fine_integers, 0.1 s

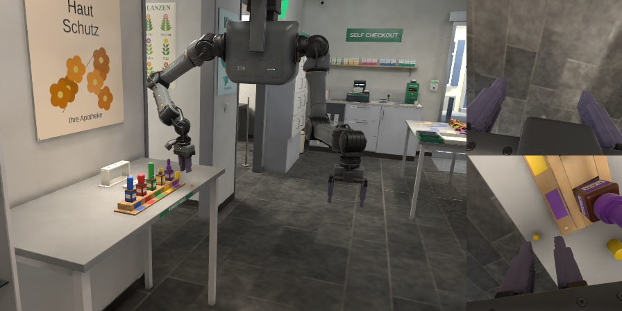R 150 -311 972, -9 4 -100, -34 -94 -1, 27. L 465 420 1026, 0 0 -100, 0 -100 0, 94. Base. Camera 1745 386 1473, -93 -27 -24, -29 96 3
14960,-31144,97239,-30712,5306,1461,2708,46541,42021,102602,-31405,-1,-4,9400,0,0,0

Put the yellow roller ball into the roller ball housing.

13434,-29775,94644,-31442,167,451,2708,46504,41981,102577,-31416,-4,-1,9400,-1,3,-2
